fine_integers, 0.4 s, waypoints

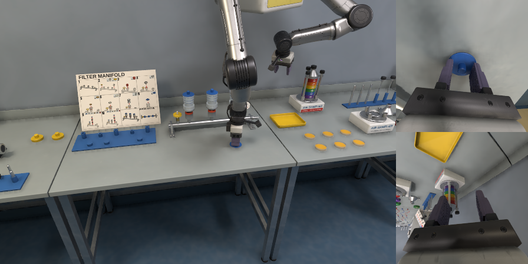R -10 -209 287, 9 -41 -91, 98 21 0, 53. L -16 159 25, 0 0 -100, -58 82 0, 36. Base. Camera -655 1032 732, 61 -59 -52, -70 -71 -1
-959,-20932,28667,17465,21588,-3862,5343,-1627,15879,2541,-9506,29938,5,3558,0,0,0

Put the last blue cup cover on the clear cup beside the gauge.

-963,-20926,28676,17466,21589,-3860,5343,-1641,15823,2300,-9511,29936,26,0,0,-1,0
